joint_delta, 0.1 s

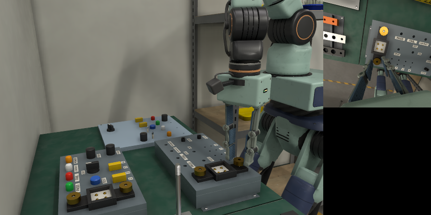R joints -3 35 37 121 -37 36 -140, 369 231 73, 0 -1 -100, 45 -89 1, 33. Torso joints 380. Base. Camera 713 704 348, -31 -91 -28, -94 33 -3

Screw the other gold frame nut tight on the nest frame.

R508504509500491503467500 B500500500
